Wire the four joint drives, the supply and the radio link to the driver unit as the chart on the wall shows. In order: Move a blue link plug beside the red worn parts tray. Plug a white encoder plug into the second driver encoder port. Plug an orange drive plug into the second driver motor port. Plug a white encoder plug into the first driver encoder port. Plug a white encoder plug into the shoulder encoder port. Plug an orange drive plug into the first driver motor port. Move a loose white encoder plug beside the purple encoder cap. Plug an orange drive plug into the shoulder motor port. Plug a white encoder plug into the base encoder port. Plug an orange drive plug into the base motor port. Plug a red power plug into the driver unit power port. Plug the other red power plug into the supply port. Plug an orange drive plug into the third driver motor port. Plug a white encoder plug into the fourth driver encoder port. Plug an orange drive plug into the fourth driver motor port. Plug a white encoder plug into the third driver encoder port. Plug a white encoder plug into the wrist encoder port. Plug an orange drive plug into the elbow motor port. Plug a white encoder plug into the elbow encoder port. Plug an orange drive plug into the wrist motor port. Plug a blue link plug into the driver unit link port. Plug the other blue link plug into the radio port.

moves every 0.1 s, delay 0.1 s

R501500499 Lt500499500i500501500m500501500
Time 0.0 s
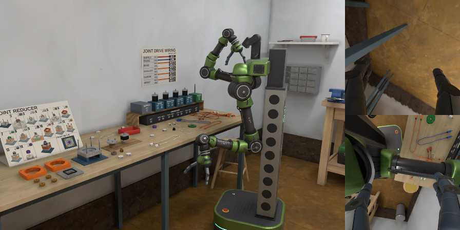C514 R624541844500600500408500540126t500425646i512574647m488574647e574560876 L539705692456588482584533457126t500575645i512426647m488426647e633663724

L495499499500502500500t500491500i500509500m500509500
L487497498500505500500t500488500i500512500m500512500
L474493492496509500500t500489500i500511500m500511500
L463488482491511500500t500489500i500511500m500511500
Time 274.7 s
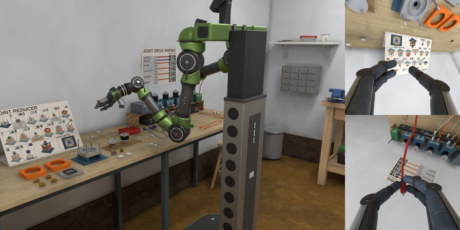C514 R543500830473563573444551435006t500489644i512510646m488513647e538559787 L402587661422560517463477410024t500521646i512480646m488480646e511617646

R523500532499506500500
R521506529499506501500
R521514528497506500500
R519525526495506500500
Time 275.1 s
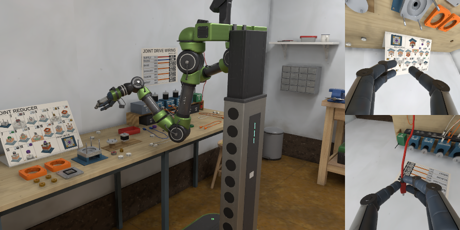C514 R552502842479565573439550438006t500489644i512510646m488513647e549559795 L402587661422560517463477410024t500521646i512480646m488480646e511617646

R517535523493506500500
R511545513493504500500
R504552502494502500500
R495553487495500501500
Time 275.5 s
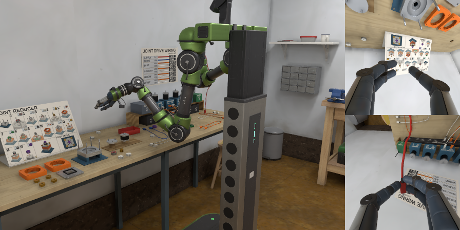C514 R557515850483571569435544438006t500489644i512510646m488513647e557568796 L402587661422560517463477410024t500521646i512480646m488480646e511617646

R489551477496498502500
R484549470495497503500
R482548468495497502500
R479547467494497502500
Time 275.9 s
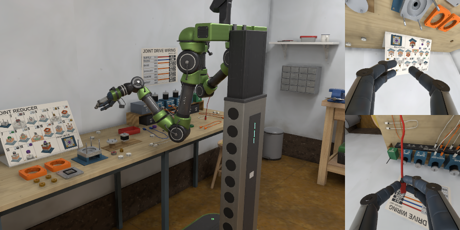C514 R552535842480574564435539435006t500489644i512510646m488513647e560584785 L402587661422560517463477410024t500521646i512480646m488480646e511617646

R477546468493497501500
R476546468492496500500
R475546468492496499500
R474546467492496499500
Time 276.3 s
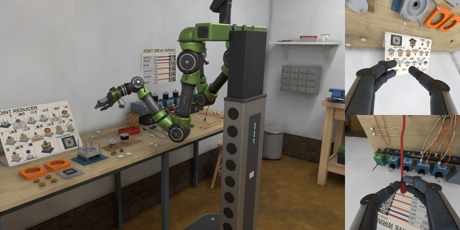C514 R545550832477578558437534430006t500489644i512510646m488513647e560596771 L402587661422560517463477410024t500521646i512480646m488480646e511617646

R474545468492496499500
R474545469492496499500
R474545470492496498500
R473545472492497497500
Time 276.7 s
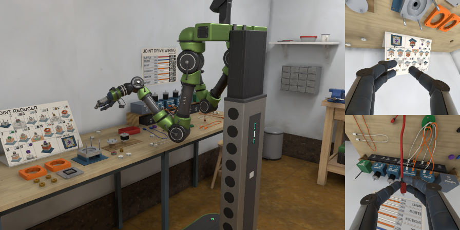C514 R534569819475584548442527423006t500489644i512510646m488513647e563605757 L402587661422560517463477410024t500521646i512480646m488480646e511617646

R473545474491497497500
R472544476492497497500
R472544478492497497500
R471544481492498497500
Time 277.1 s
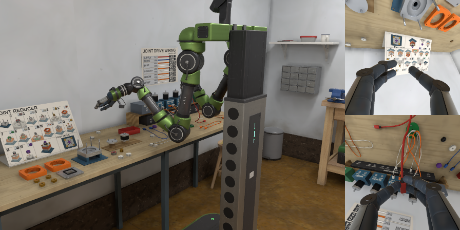C514 R523586809477589539446521419006t500489644i512510646m488513647e566610746 L402587661422560517463477410024t500521646i512480646m488480646e511617646

R471544484492499497500
R470543487492500497500
R469543489492500497500
R467542492492501497500
